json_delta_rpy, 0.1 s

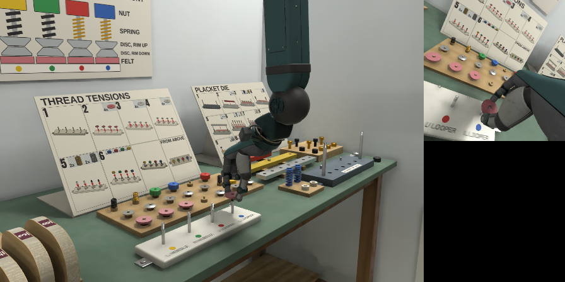R 531 7 66, 5 14 -99, 97 -22 2, 15, tips 15 26 124, 16 68 125, 6 44 67. Camera -17 574 341, 72 -66 -20, -68 -74 0

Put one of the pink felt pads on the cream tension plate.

{"arm": {"position": {"x": -0.4, "y": 0.7, "z": -4.7}, "grip": 0.00}}
